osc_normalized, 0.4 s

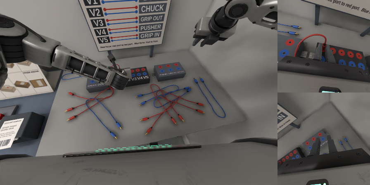R 509 -302 228, 55 -15 -82, -26 -97 0, 24. L 518 82 70, 83 12 -55, 14 -99 0, 11. Base. Head -3 57. Camera 109 -4 461, 54 -3 -84, -6 -100 0

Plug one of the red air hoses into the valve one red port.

[0.000, 0.000, 0.000, 0.000, 0.000, 0.000, 0.57, -0.005, 0.000, -0.063, 0.000, 0.000, 0.000, 1.00, 0.000, 0.000, 0.000, 0.000, 0.000]
